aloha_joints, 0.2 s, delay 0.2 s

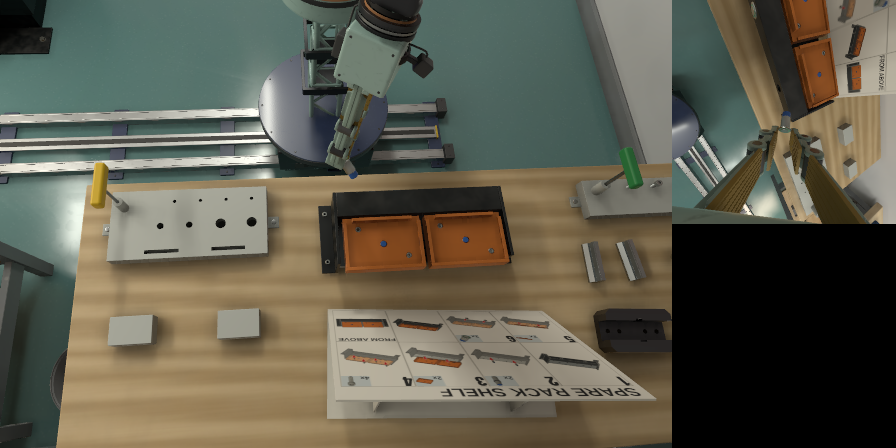R joints -6 42 145 31 -30 93, 594 -30 147, 33 -23 -92, 82 -42 40, 24. Torso joints 310. Base. Camera 977 -108 871, -32 8 -94, 7 100 6
[-0.103, 0.737, 2.534, 0.549, -0.519, 1.626, 0.13, 0.310, 0.000, 0.000, 0.000]

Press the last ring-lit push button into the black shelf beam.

[-0.306, 0.782, 2.527, 0.813, -0.555, 2.078, 0.00, 0.310, 0.000, 0.000, 0.000]
